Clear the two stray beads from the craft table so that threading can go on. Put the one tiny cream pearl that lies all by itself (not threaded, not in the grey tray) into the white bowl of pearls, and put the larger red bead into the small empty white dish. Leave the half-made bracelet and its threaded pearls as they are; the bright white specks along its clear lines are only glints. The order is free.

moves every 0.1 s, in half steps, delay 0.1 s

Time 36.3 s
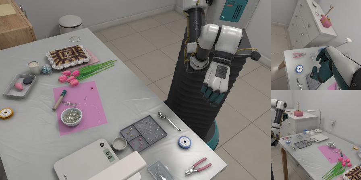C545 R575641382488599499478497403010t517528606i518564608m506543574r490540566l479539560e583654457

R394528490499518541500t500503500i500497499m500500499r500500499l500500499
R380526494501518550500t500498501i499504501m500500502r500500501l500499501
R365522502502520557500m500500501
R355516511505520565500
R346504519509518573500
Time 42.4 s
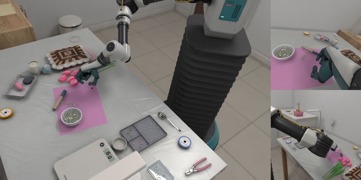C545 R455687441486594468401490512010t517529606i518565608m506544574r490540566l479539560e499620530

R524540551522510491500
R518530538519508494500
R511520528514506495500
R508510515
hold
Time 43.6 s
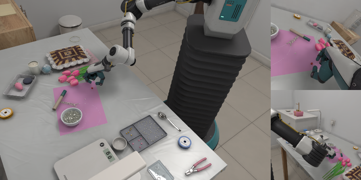C545 R460698454492599486402495521010t517529606i518565608m506544574r490540566l479539560e505629533

hold
R497502497506500500500
R496506496510500499500
R493512493516502497500
R493514493519502497500
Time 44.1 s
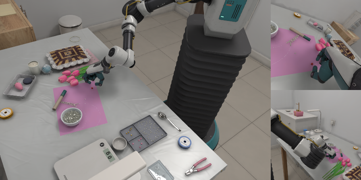C545 R459699454492599490402494521010t517529606i518565608m506544574r490540566l479539560e507634532

R493518493516502497500
R496520496513500497500
R499518499507500499500
R501514499
R503506500501500501500
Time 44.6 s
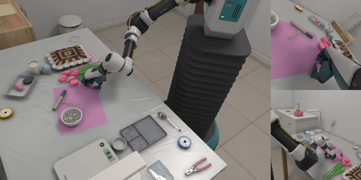C545 R458704453495600501402495521010t517529606i518565608m506544574r490540566l479539560e514645524

R501500499
hold
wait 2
Rt500505500i500495500
hold
hold
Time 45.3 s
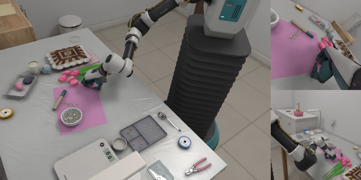C545 R458705453495600501402494521008t517530606i518564608m506544574r490540566l479539560e515647523

Ri500495500
Rt500501500
Rt500497500i500495500
Rt500496500i500495500
Ri501495500
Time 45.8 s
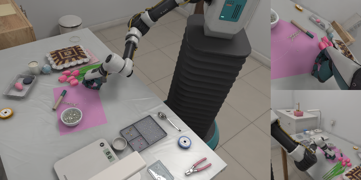C545 R458705453495600501402494521001t517534606i518557608m506543574r490540566l479539560e515647523

Rt500501500i500499499l500500499
Rt501505499i501498498m500500498r500500498l500501498
Rt500505500i500498500m500500501r499500500l500501500
Rt500504501m500500501
Rt500504501r500500501
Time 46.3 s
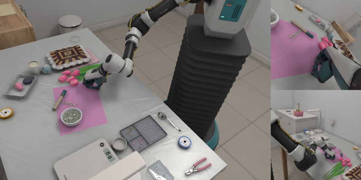C545 R458705453495600501402494521000t518535606i519552607m506543573r490540565l478539559e515647523

Rt500504500
R503494500t500505500
R503488500t500505500
R503478500t501502498i501497498m500500499r500500499l501500499
R501472499t501503497i501495497m500500497r500500497l501500497
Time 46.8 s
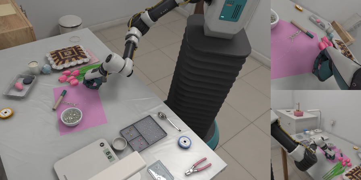C545 R458704453495600501402494521000t517540607i519552609m506543574r490540566l478540560e515647523

R503470497t501503497
R503474497t500502499i500497499m500500497r500500497l500500497
R504480499m500500497r500500497l500500498
Rm500500497l500501498
Rt500502499i500498499m500500497r500501498
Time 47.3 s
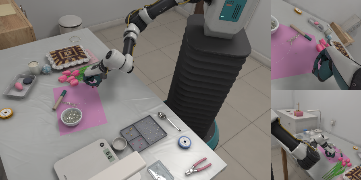C545 R458699453494600501402494521000t517540606i519551608m507544570r490540562l479540556e511642524

Rm500500499
hold
Ri500499498
R501498501t500499499i500503499m500500501r500500501l500499501
R501502504t500493501i499509500m500499503r500500502l500500502
R501508510t500490501i498513500m500500505l500500503
R502512511t500491502m500500505r500500502
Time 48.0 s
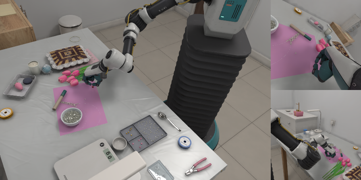C545 R458700454495600501402494521002t517534607i518559608m507543571r490541562l478540557e511642525

R504514510t500495500i499506500m500500502r500500502
R505514509m500500501l500500501
R502512506t500500499r500500502
R501510504l500499501
R500508500i500499500
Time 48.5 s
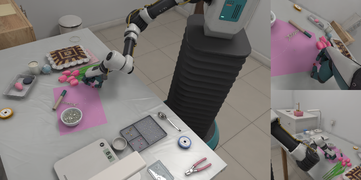C545 R458703456495600501402495521010t517529607i517565608m507543574r490541565l478540558e512643526

R503506500r500499501
R501502499l501499501
hold
hold
R503498500
hold
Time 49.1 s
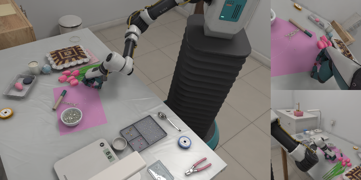C545 R458705456495600501402494521009t517529607i518564608m507543574r490540566l479539560e514645526

Rt500505500i500495500
R501496501
Ri500495500
Ri500495500
Rt500501500i500495500
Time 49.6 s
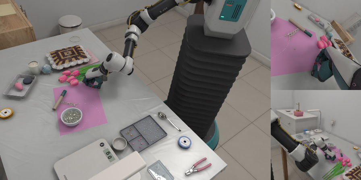C545 R458705456495600501402494521002t517534607i518559608m507543574r490540566l479539560e514645526

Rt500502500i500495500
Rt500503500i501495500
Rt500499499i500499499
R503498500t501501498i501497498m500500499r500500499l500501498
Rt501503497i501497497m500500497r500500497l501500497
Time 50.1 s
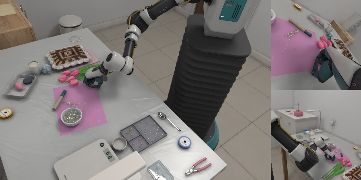C545 R458705456495600501402494521000t517534607i519555608m507543574r490540566l479539560e514645526

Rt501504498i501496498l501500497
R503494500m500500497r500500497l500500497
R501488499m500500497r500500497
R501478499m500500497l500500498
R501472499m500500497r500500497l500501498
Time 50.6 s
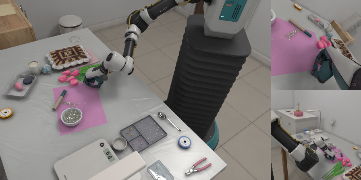C545 R458704456495600501402494521000t518535606i519554608m507543569r491540561l479539555e513644526

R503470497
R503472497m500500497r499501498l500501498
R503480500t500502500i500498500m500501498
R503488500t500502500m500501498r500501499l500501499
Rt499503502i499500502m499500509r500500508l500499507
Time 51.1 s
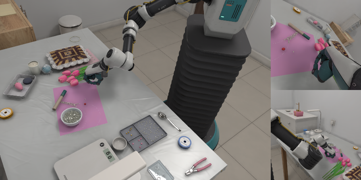C545 R459699456495600501402494521000t518538605i520551607m507544565r490541558l478540553e509639527

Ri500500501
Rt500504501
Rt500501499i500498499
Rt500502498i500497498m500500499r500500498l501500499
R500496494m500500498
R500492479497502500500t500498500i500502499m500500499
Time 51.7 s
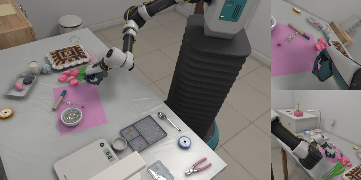C545 R459699455495600501402494521000t517540606i519552608m506543574r490541566l478539559e509639527

R497490457494506502500t500493500i499509500m500500501r500500501
R493488432490510504500t500490501i498512500m500500502l500500501
R489490413488512505500t500492502
R490494405487512503500t500496500i499505500r500500501
R492500410487512503500
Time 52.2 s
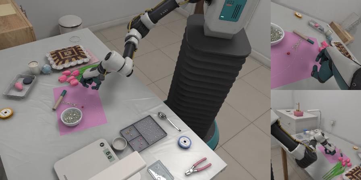C545 R457697443493600496404494527007t517531607i518562608m506543574r490540566l479539559e516649514

R493502423490510504500
R494502439491508505500
R496502453493506504500
R499502469494504502500
R499498484
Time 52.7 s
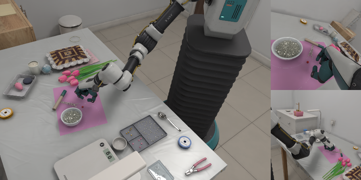C545 R455698425490599488406495535009t517530606i518564608m506543574r490540566l479539559e524655492

R502496496499502501500
R501496501
hold
hold
R500498500503500500500
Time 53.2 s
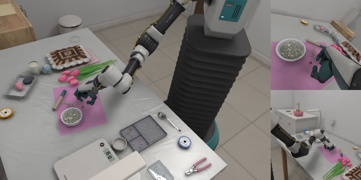C545 R454699423490599487407495536009t517530606i518564608m506543574r490540566l479539559e526655489

R495502497507500496500
R492508494512500495500
R489512491516500494500
R491516492516502494500
R492516491514502495500
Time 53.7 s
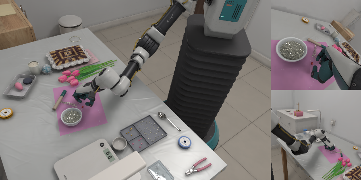C545 R453701422493600494407495536009t517530606i518564608m506543574r490540566l479539559e526653483

R497516497510500496500
R500512500
R501506501
hold
R501496501
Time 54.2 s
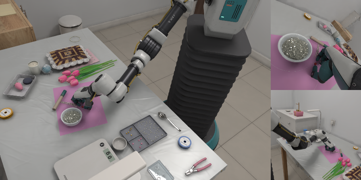C545 R451705421496600502407495536009t517530606i518564608m506543574r490540566l479539559e528650475

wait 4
R503494503
R504494504
hold
R503496503
hold
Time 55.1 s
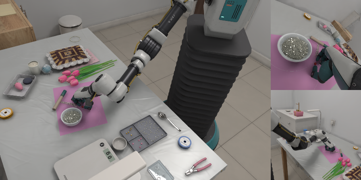C545 R452705421495600502407495536009t517530606i518564608m506543574r490540566l479539559e528650475

R501496501
Rt500501500i500499500
R501496501t501503499i501497499m500500498r500500498l500500499
Rt500501500i500499500m500501500r500499500l500499500
Rt500503499i500498499m500500499r500500499l500500499
R503496500t500499500i499500500m500500501r500500501l500500501
Rt500501499i500497499m500500499r500501499l500500499
Rt500502499m500500497r500500497l501500497
R501496501t500501501i500499501m500500501r500500501l501500500
Rt500503501i500496501
